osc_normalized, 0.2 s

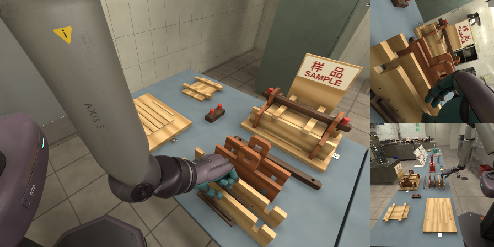R 502 -123 90, 39 -35 -85, 87 44 21, 16, tips 15 31 125, 23 62 126, 6 62 126, -10 40 66, -21 39 60. Base. Camera 334 -277 487, 31 68 -67, 91 -41 0

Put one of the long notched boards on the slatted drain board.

[0.004, 0.000, -0.044, 0.000, 0.000, 0.000, 1.00, 0.001, 0.027, 0.000, 0.000, -0.032, 0.001, 0.000, -0.032, 0.001, 0.000, 0.000, 0.000, 0.000, 0.000, 0.000, 0.000, 0.000, 0.000]
